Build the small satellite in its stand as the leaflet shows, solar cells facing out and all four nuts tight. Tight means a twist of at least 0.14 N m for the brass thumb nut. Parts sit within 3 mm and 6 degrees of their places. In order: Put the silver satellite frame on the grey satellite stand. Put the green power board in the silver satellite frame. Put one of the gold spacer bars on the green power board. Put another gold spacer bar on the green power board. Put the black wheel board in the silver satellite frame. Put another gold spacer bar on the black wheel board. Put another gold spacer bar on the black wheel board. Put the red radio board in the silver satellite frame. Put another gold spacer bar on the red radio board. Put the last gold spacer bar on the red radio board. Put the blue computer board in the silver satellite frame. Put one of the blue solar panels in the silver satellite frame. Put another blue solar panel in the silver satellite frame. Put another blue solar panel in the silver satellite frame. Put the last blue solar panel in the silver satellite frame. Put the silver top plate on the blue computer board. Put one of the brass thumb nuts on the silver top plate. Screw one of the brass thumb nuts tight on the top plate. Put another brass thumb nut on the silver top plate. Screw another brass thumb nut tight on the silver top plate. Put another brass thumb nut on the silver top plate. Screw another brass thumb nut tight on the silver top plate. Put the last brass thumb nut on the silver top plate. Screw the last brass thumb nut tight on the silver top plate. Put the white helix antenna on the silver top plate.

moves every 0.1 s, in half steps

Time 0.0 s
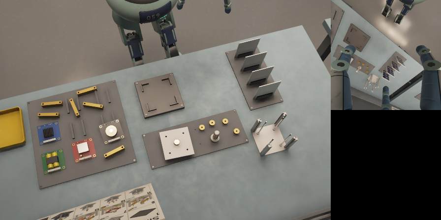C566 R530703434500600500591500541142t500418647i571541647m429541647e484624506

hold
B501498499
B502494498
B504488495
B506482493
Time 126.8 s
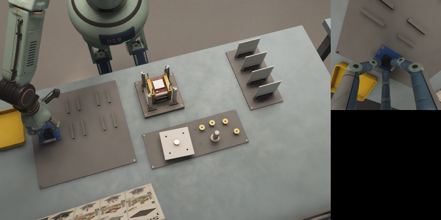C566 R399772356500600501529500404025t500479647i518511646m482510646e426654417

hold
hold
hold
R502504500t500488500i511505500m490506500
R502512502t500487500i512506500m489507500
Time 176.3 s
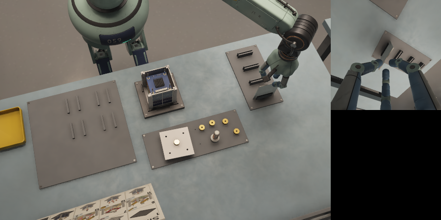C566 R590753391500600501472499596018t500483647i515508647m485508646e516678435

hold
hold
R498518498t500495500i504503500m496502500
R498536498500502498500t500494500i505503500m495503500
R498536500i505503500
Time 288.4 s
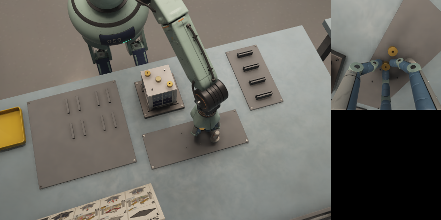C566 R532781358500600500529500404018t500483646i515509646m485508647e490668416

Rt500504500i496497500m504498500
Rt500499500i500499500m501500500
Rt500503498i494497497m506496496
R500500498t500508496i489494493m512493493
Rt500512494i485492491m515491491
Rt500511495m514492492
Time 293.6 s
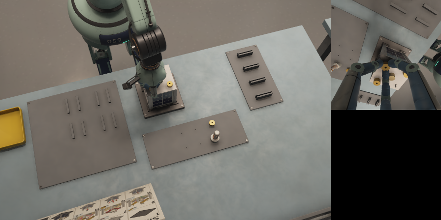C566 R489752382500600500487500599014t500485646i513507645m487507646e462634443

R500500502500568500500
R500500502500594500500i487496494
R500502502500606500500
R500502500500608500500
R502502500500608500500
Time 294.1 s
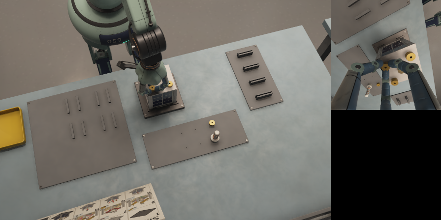C566 R489752382500600500571500571014t500485646i513507645m487507646e462634444

R502500502500610500500
R502500500500610500500
R502502500500610500500
R502500500500608500500
R502500500500608498500
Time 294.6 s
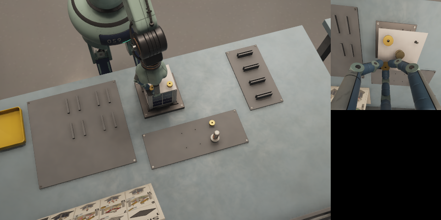C566 R490752382500600500597500475014t500484646i512507645m487507646e462634444

R502500500500608498500
R502500500500608500500
R502502500500610500500
R500502500500608500500
R500502500500610500500
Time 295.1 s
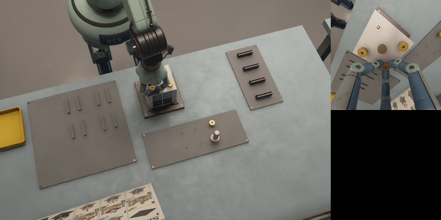C566 R490752382499600500528500404014t500485645i512507646m487507646e462634443

R500502500500610500500
R500502500500610498500
R500502500500610498500
R498502500500610500500
R498502500500608500500
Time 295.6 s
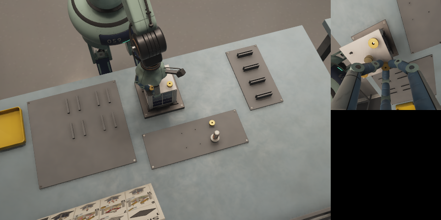C566 R490752382500600500431500427014t500485645i512507646m487507646e462634443

R498500500500608500500
R498500500500610500500
R500500502500608500500
R500500502500608500500
R498500502500610500500
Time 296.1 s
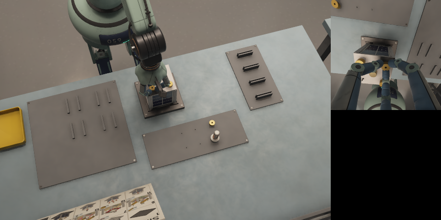C566 R489752382500600500402500522014t500485645i513507646m487508646e462634443

R498500502500610500500
R500500502500604502500
R500500502500588502500i487497494m514490491
R500500500500552500500
R500500500500518500500
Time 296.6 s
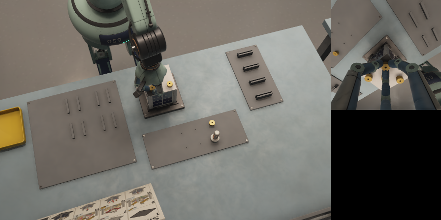C566 R489752382500600500443500582014t500485646i512507646m487507646e462634443

hold
hold
R500500500500498500500t500508497i490497496m511493494
R502500500500494500500t500503499i497499499m504497498
R502498500500484500500t500499500i501501500m499500500
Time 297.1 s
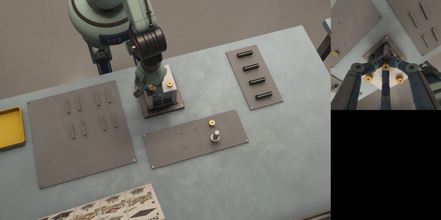C566 R489752382500600500440500580015t500484646i513508646m486507646e462634443

R500496500500468500500t500497500i503501500m497501500
R502494500500434500500m498501500
R502490500500402500500
R500492502500388500500i501501500
R500496502500386500500
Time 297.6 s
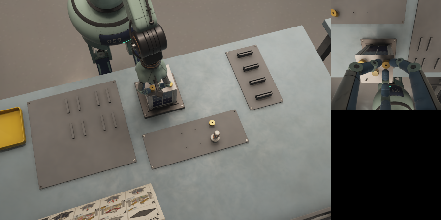C566 R490750383500600500401500514020t500482646i516509646m484508646e461633444

R500498500500388500500t500499500i501501500m499501500
R500500498502386500500t500498500i502501500m498502500
R498500500502388500500
R498500500500388498500
R500500500500386498500
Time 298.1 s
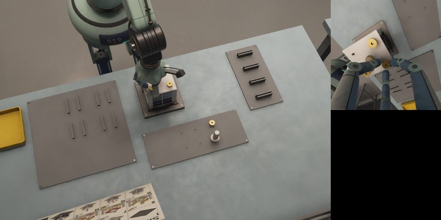C566 R489750382500600500440500420025t500480646i518510646m482510646e461633444

R500500500500384500500
R500500500500384500500
R500500502500386500500
R500500500500388500500
R500498498500388500500
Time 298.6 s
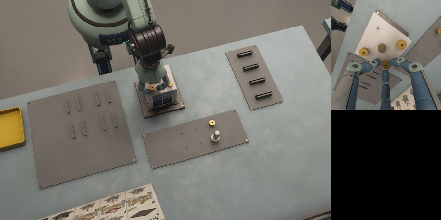C566 R489750382500600500543500410025t500480646i518510646m482510646e461633445

R500498498500386500500
R500500500500386500500
R500500500500386500500
R500500500500386500500
R500502500500386500500
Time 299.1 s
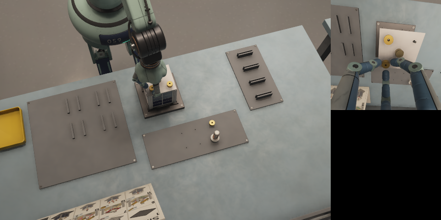C566 R490750382500600500600500496025t500480646i518510646m482510646e461633445

R500502500500386500500
R498500500500388500500
R498500500500388500500
R500502500498386500500
R502502502498388500500
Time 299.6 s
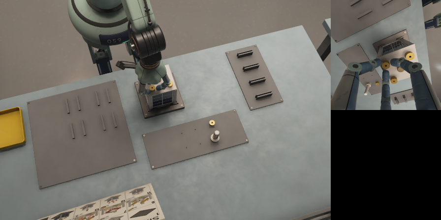C566 R489750382500600500551500586025t500480646i518510646m482510646e461633444

R500504502500386500500
R500506500500392500500
R500510498500414500500
R500510500500444500500
R498506502500472500500
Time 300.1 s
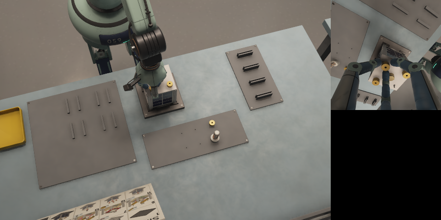C566 R489752382500600500476500597025t500480646i518510646m482510646e462634443

hold
R500500500
R500500500500500500500
hold
R500500500t500504500i496498500m504498500
R502500500500502500500
R502500498500504500500i496498500m504498500
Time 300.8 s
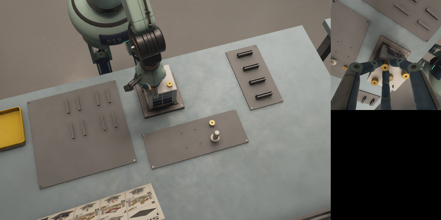C566 R489752383500600500475500597020t500482646i515509646m484509646e462634443

R500500498500506500500t500499500i496498500m504498500
R500500500500510500500t500502499i497498498m504498498
R502500500500518500500t500505498i493496496m507495496
R502500500500534500500t500505498i495497496m506496496
R500500498500564500500t500505498i494497497
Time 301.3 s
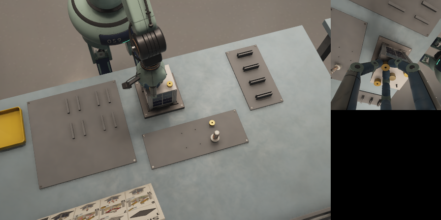C566 R490752383500600500491500600015t500483646i513507646m487508646e462634443

R500500498500594500500t500506497i492496496m507495496
R500500498500606500500t500507497i491495495m509494495
R500500500500608500500t500508496i489494494m510493494
R500500500500608502500t500509496i487494493m511492493
R500498500500610502500m512491493
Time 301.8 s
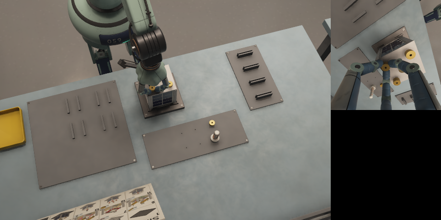C566 R490752382500600500577500564014t500484645i513507645m488509645e462634443

R500498498500610500500
R500500498500608498500i488493493
R500500500500608500500m511492493
R500500500500608500500
R500500500500610500500
